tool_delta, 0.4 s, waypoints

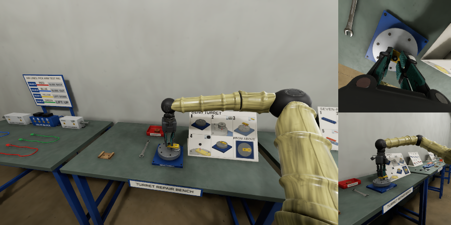R -1 424 576, 0 100 1, 100 0 10, 20. Base. Camera 534, 0 37 93, 100 0 0

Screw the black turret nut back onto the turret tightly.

R500501501500500491480 B500500500
